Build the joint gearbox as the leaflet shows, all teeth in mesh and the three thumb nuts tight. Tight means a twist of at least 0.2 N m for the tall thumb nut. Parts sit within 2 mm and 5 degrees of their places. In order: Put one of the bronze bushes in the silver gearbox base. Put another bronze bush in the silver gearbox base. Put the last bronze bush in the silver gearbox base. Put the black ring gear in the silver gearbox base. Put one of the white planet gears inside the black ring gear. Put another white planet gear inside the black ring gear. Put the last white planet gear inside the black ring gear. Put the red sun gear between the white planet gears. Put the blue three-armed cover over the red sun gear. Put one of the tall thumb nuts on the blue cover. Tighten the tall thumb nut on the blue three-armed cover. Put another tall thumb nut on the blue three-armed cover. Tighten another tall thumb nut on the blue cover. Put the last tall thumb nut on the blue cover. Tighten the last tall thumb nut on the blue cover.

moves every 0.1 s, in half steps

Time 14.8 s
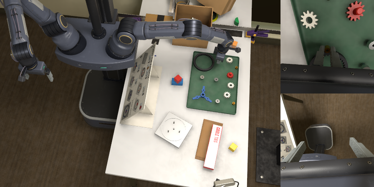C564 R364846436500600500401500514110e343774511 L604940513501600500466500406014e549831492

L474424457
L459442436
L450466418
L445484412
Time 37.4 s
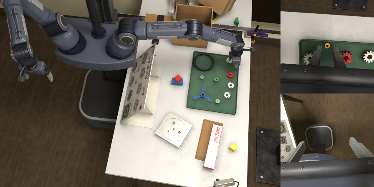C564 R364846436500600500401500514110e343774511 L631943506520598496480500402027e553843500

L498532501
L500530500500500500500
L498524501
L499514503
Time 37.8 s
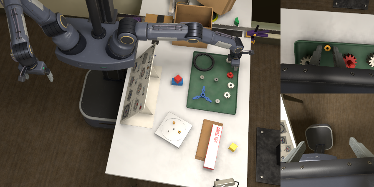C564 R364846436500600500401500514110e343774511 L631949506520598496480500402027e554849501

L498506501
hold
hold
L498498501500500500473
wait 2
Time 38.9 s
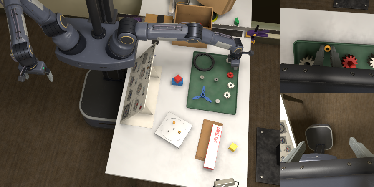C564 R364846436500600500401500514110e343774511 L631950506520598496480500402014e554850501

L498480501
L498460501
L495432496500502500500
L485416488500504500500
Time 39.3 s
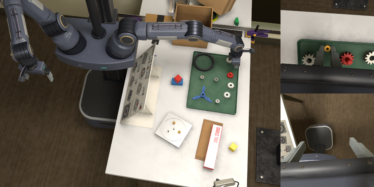C564 R364846436500600500401500514110e343774511 L631942506520598496479500402014e553842500

L460424466500508500500
L438444443498512501500
L424470431499514503500
L419488427501516502500
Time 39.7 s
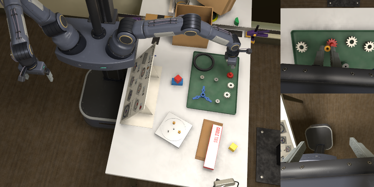C564 R364846436500600500401500514110e343774511 L619930495520598494472500404014e547823494

L415496425500518500500
L415498425500518500500
L416498426500518500500
L418498425500520500500
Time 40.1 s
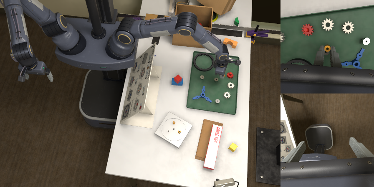C564 R364846436500600500401500514110e343774511 L602930479519598492459500409014e540813486

L417498423500520500500
L418498425498520501500
L416498426498522501500
L417498428500522500500
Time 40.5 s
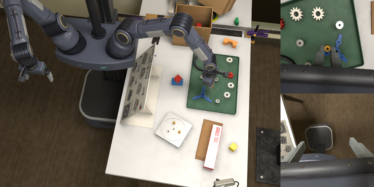C564 R364846436500600500401500514110e343774511 L584930462518598488445500416014e533806480

L418496425500522500500
L415498425501522502500
L416498426500520500500
L419498427498520501500
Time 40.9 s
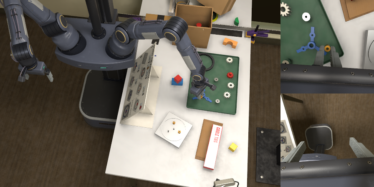C564 R364846436500600500401500514110e343774511 L566930445516598486433500426014e525803471

L419496427498520501500
L416498426500520500500
L417498428500520500500
L415498425500520500500
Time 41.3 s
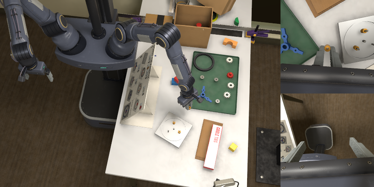C564 R364846436500600500401500514110e343774511 L549930429513598484422500437014e516802461

L419496427500516500500
L418498425500516500500
L420502428499516498500
L425508435500514500500
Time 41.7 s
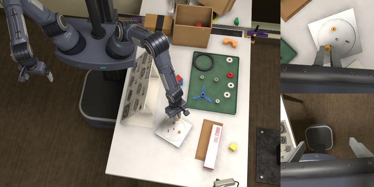C564 R364846436500600500401500514110e343774511 L531930413511598482415500447014e503802451

L439518445498510501500
L456526460498506501500
L473526477
L487522492500502500500
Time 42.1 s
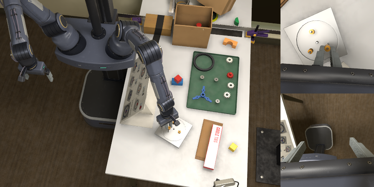C564 R364846436500600500401500514110e343774511 L521935403510598482412500452014e497808444

L497512499
hold
hold
hold
hold
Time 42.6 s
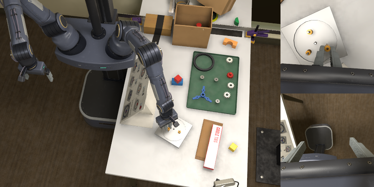C564 R364846436500600500401500514110e343774511 L521937403510598482412500452014e497809443

L498502501
L498504501
L501504502
L501504502
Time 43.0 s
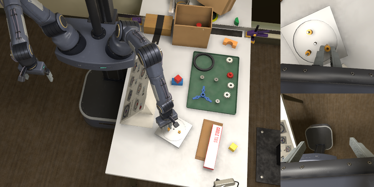C564 R364846436500600500401500514110e343774511 L521938403510598482412500452014e497810443

L499504503
L498504501
L498504501
L499506503
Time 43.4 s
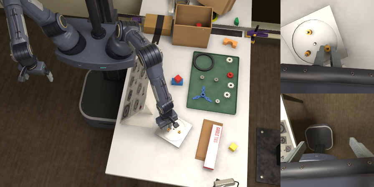C564 R364846436500600500401500514110e343774511 L521939403510598482412500452014e497811442

L499506503
L501508502501508497500
L500508500501520497500
L499506503500530500500
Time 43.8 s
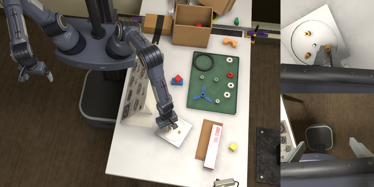C564 R364846436500600500401500514110e343774511 L521941403509598481408501461014e499812442

L499502503498532501500
L501500502500534500500
L500500500500534500500
L502498499500534500500
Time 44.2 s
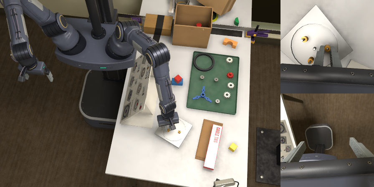C564 R364846436500600500401500514110e343774511 L521942403504598480401501485014e506813445

L503498501500534500500
L504498502500536500500
L502498503497534499500
L502498503497534499500e523506513
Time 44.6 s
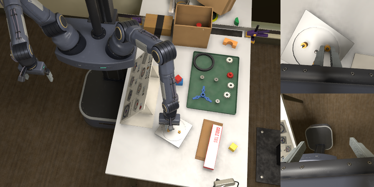C564 R364846436500600500401500514110e343774511 L521942403498598479401500512014e513814449

L499498503500534500500
L498500501502526499500
hold
L501502502
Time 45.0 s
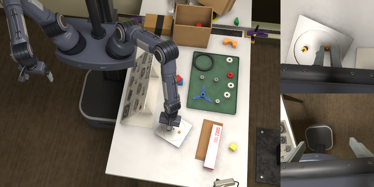C564 R364846436500600500401500514110e343774511 L521942403495598480404501527014e516815450

L501502502
L499504503
L499506503
L498508501
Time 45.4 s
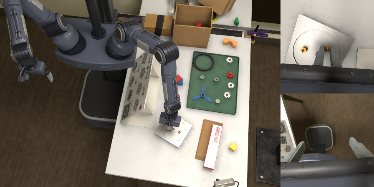C564 R364846436500600500401500514110e343774511 L522944403495598480404501527014e516816450

L500508500
L500508500
L499508503
L499506503500502500510
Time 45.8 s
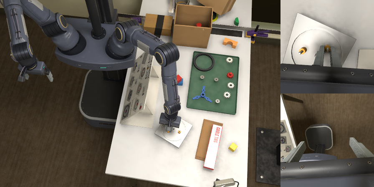C564 R364846436500600500401500514110e343774511 L522946403495598480404500527014e517818449

hold
L500500500
hold
hold
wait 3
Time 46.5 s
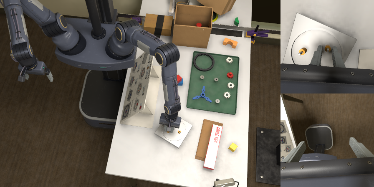C564 R364846436500600500401500514110e343774511 L522946403495598480404500527024e517819449

L499482503
L501462504499500498503
L506442515
L517432532
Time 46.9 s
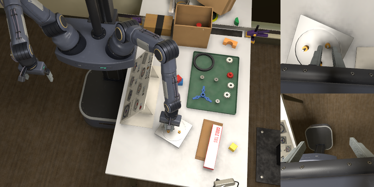C564 R364846436500600500401500514110e343774511 L522939404495598480404501527024e516813452

L536446557503500501500
L550468577504500499500
L557488587504500499500
L562496591504500499500
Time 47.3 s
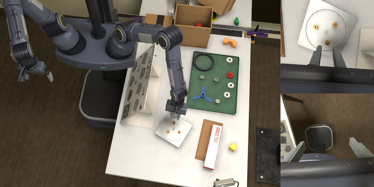C564 R364846436500600500401500514110e343774511 L532931419496598482404501527027e521805464

L559500591504500499500
L559498591504502499500
L558498589504502499500
L562498591506500498500
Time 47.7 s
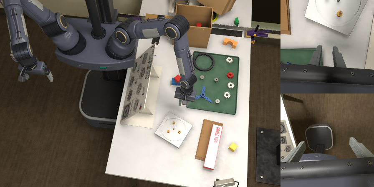C564 R364846436500600500401500514110e343774511 L545931438496599485404500528027e529803477

L558500589506500498500
L558500589
L559500591503502498500
L560498592506502498500
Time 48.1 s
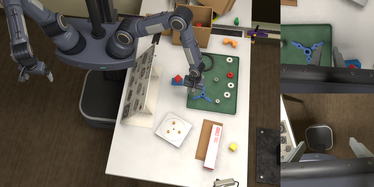C564 R364846436500600500401500514110e343774511 L558932458497599489404500529027e534803488

L558498589506500498500
L559498591506500498500
L558500589505500497500
L558500589503500498500
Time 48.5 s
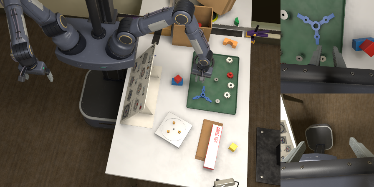C564 R364846436500600500401500514110e343774511 L571932476498600493404500529027e538805498

L559500591504500499500
L560498592506502498500
L559498591
L557500592503500498500
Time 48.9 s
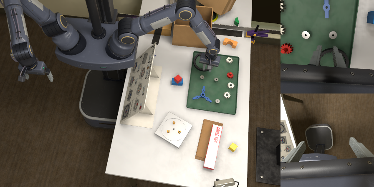C564 R364846436500600500401500514110e343774511 L584932496499600496405500530027e541809507

L555508586503500498500
L551518579503500498500
L540530562503500498500
L524538539
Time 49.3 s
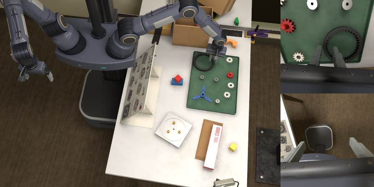C564 R365845436500600500401500514110e343774511 L595936512500600498405500530027e545816515

L512534521
L504524509502500499500
L501512502
hold
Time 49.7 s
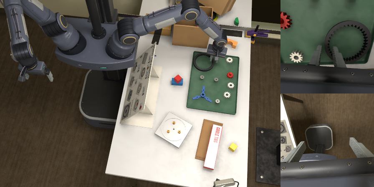C564 R364846436500600500401500514110e343774511 L597942515500600499405500530027e548822516

hold
hold
hold
L496508498500504500500
L494520492500508500500
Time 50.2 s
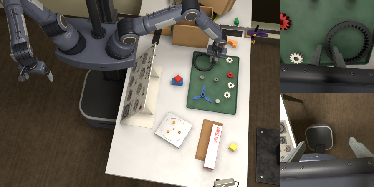C564 R364846436500600500401500514110e343774511 L597943514500600500405500532027e548822516

L495528489500510500500
L494528492500510500500
L496522498
L498514501
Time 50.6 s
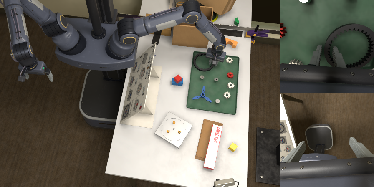C564 R364846436500600500401500514110e343774511 L596949513500600500407500537027e550827515

L498508501
hold
hold
L498498501500500500473
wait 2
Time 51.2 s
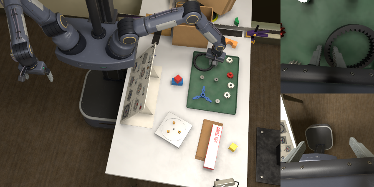C564 R364846436500600500401500514110e343774511 L596950513500600500407500537027e550828515

hold
hold
hold
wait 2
L498480501
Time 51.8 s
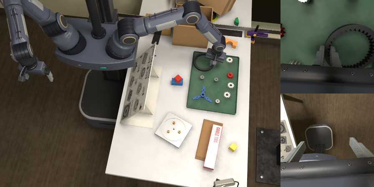C564 R364846436500600500401500514110e343774511 L596950513500600500407500537013e550828515

L498460501
L496434498500498500500
L493414490500494500500
L483408471500490500500
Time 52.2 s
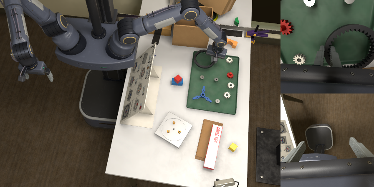C564 R364845436500600500401500514110e343774511 L596937512501600500406501535013e546817515

L470420448499488503500
L460444426499488503500
L453472413500486500500
L450490408500484500500
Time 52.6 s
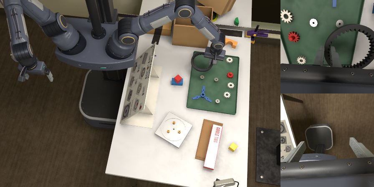C564 R364846436500600500401500514110e343774511 L588925497500600500403500526013e539806506

L448496405500484500500
L449498407501484502500
L449496404501482502500
L447498403498480501500
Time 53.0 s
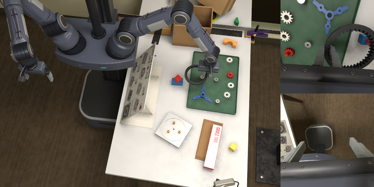C564 R364846436500600500401500514110e343774511 L577925476500600500401500513013e535802494

L448498405498480501500
L449496407500482500500
L448496405500482500500
L449498407500482500500
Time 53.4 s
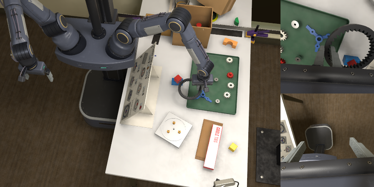C564 R364846436500600500401500514110e343774511 L567925455500600500400500499013e530802482

L448498405500482500500
L448496405500482500500
L450496408498482501500
L450498408498484501500
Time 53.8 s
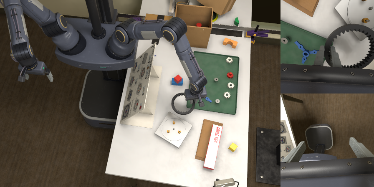C564 R364846436500600500401500514110e343774511 L556925435500600500401500486013e525803470

L449502407500486500500
L451512410500486500500
L456526421500488500500
L468538442498492501500
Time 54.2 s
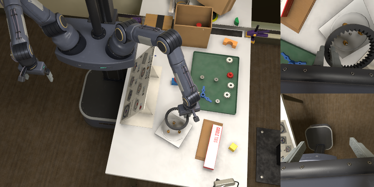C564 R364846436500600500401500514110e343774511 L546928415500600500403500475013e519809457

L479546466498494501500
L490538485
L497526495499498498500
L500510500
